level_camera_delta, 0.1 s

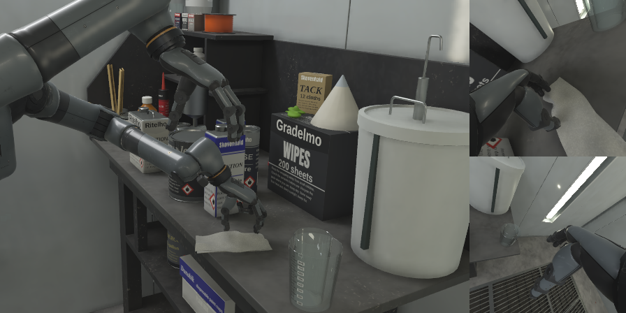R -46 198 796, 0 100 0, 96 0 -27, 96, tips 17 -13 122, 29 106 123, 6 107 125, -18 107 121. L 37 557 1165, 1 100 0, -100 1 1, 62, tips 17 -8 123, 27 -86 124, 6 -86 124, -13 -40 67. Camera 598, 1 30 95, 100 -3 0

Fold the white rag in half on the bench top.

R499499500 L501516500500501501500t500500500i500501500m500500500r500500500
